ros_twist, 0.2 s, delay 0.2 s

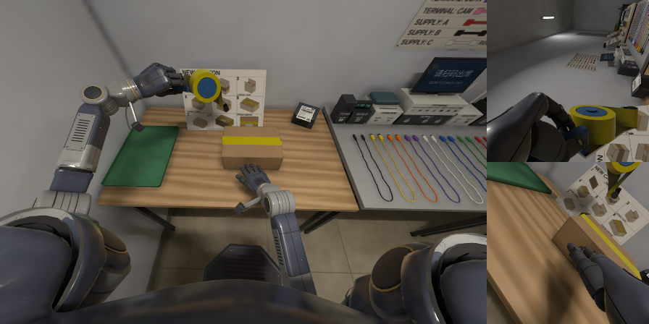R 380 -12 821, 11 5 -99, 91 39 12, 29, tips 56 104 74, 27 142 98, 4 153 102, -18 144 97, -40 124 84. L 632 256 1113, 80 -38 -46, 3 80 -60, 13, tips 29 -25 125, 21 -58 125, 6 -49 119, -10 -36 112, -22 -28 91. Base. Head 3 56. Camera 104 6 1434, 56 3 -83, 6 -100 0

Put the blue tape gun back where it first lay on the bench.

right_twist: {linear: {x: 0.096, y: 0.006, z: -0.006}, angular: {x: 0.00, y: 0.00, z: 0.00}}
right_gripper: {position: 0.030}
right_thumb: {thumb_x: 0.000, thumb_y: 0.000, thumb_z: 0.000}
right_index: {index_x: 0.000, index_y: 0.000, index_z: 0.000}
right_middle: {middle_x: 0.000, middle_y: 0.000, middle_z: 0.000}
right_ring: {ring_x: 0.000, ring_y: 0.000, ring_z: 0.000}
right_little: {little_x: 0.000, little_y: 0.000, little_z: 0.000}
left_twist: {linear: {x: 0.017, y: -0.031, z: -0.017}, angular: {x: -0.90, y: 0.06, z: 0.60}}
left_gripper: {position: 0.000}
left_thumb: {thumb_x: 0.000, thumb_y: 0.000, thumb_z: 0.000}
left_index: {index_x: 0.000, index_y: 0.000, index_z: 0.000}
left_middle: {middle_x: 0.000, middle_y: 0.000, middle_z: 0.000}
left_ring: {ring_x: 0.000, ring_y: 0.000, ring_z: 0.000}
left_little: {little_x: 0.000, little_y: 0.000, little_z: 0.000}
cmd_vel: {linear: {x: 0.000, y: 0.000}, angular: {z: 0.00}}
head: {pan: 0.00, tilt: 0.00}
